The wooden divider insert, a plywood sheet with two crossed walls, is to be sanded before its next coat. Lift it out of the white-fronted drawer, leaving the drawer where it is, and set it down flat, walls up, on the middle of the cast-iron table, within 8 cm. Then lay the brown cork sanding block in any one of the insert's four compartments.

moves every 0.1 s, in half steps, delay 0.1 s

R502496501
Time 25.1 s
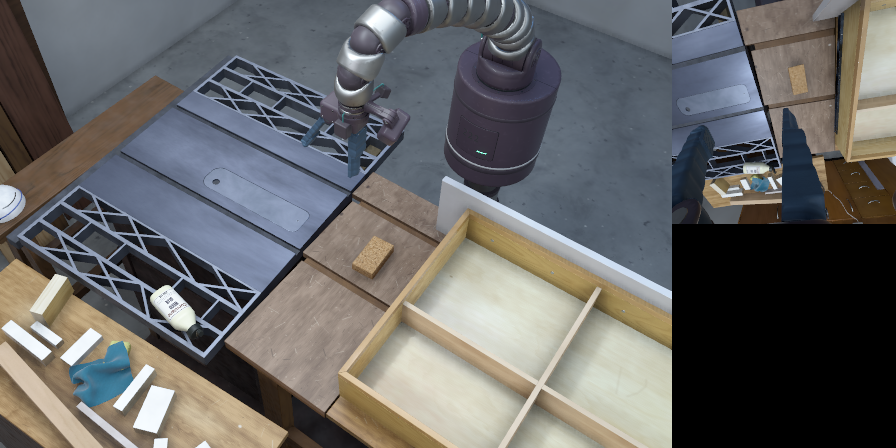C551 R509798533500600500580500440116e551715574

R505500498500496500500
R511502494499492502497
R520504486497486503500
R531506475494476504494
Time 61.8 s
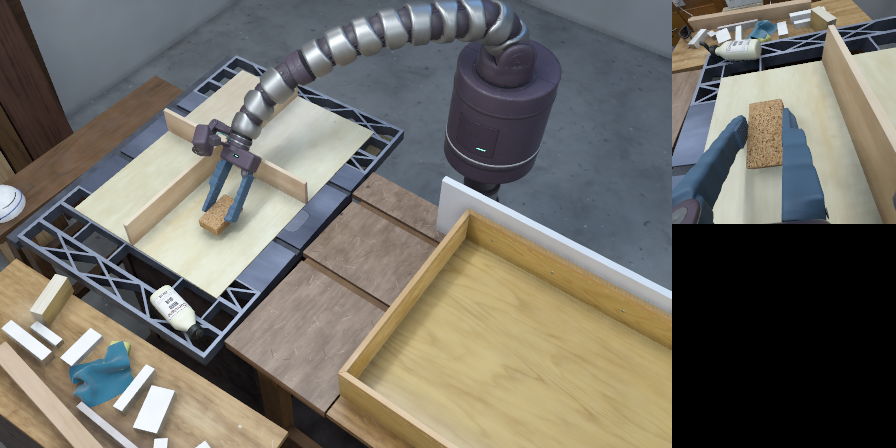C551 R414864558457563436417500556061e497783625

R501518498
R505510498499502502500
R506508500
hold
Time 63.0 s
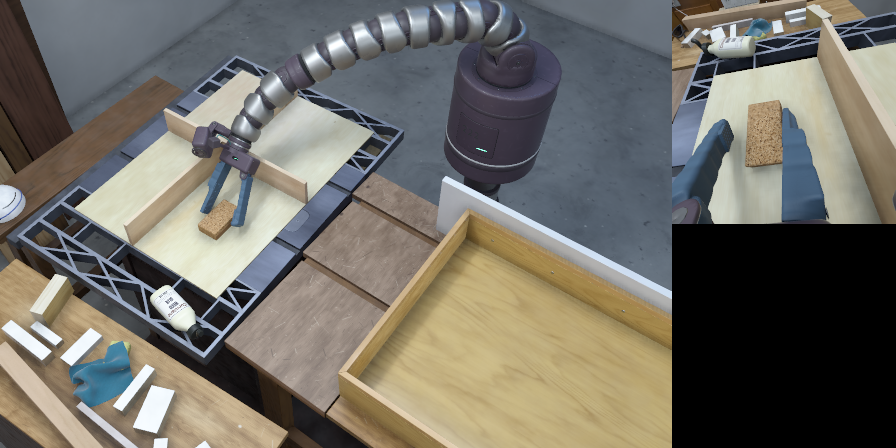C551 R413865559455563436418500557091e497787626

R516416519500498500504
R521408519
R521408519501498496503
R518414514
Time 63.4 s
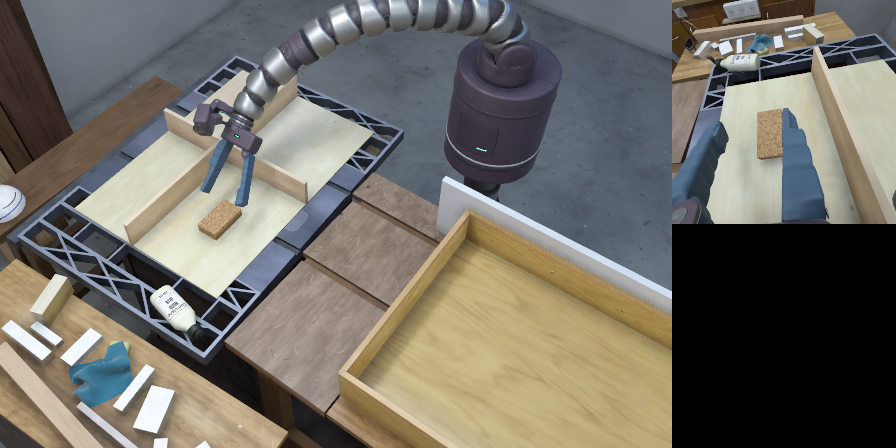C551 R415847564454562436418499557099e499770629

R519430512
R513448509
R509468505
R504482501
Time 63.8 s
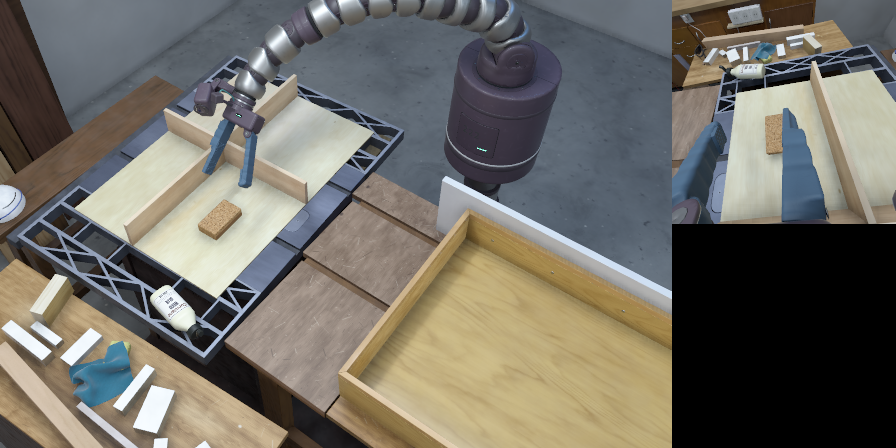C551 R418835567455563436418500557100e502756631

hold
R504494500
hold
hold
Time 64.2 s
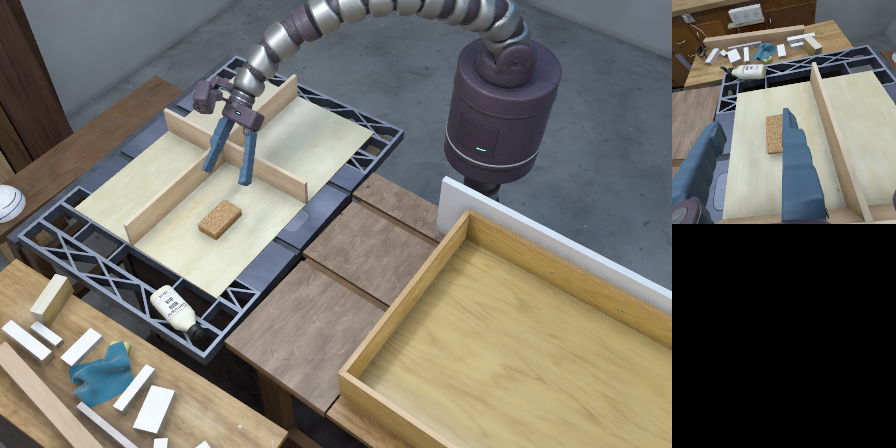C551 R418834567456563436418500557100e502754631

hold
hold
R504496500
hold
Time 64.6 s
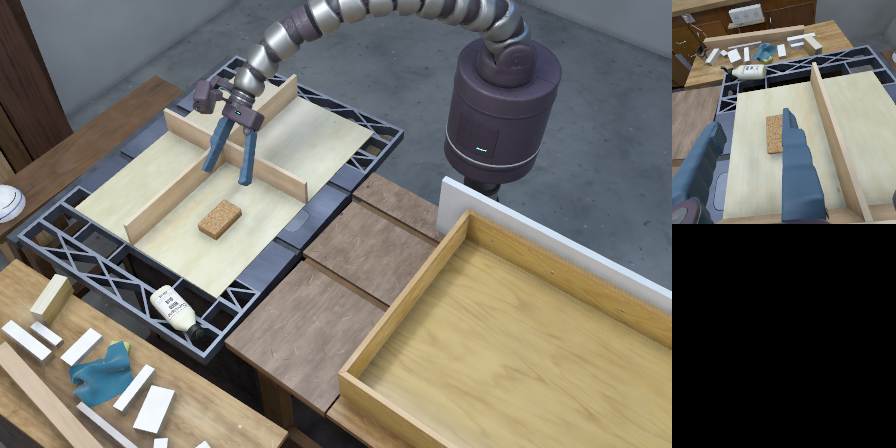C551 R418834567456563436418500557100e502754631

hold
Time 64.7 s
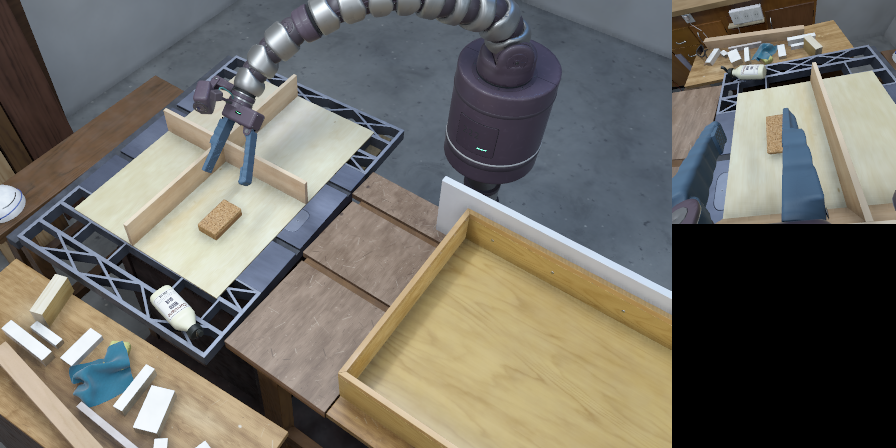C551 R418834567456563436418500557100e502754631

hold
hold
hold
hold
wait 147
done
